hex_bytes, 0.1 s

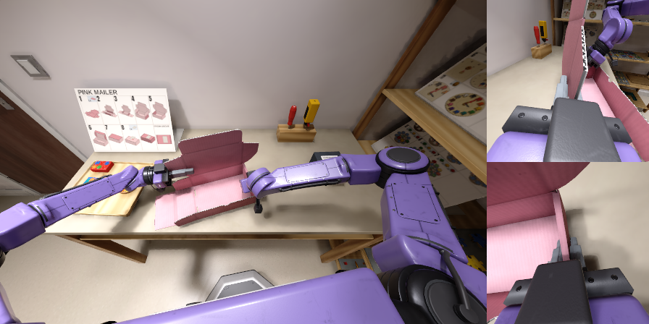R 24 587 374, -15 84 53, 95 -1 30, 13. L -201 490 375, 97 5 23, 22 13 -97, 7. Base. Camera 615, 0 77 64, 100 0 0

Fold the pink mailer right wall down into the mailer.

7E580A8287D98137F7E75800800800800800800FEA800800800
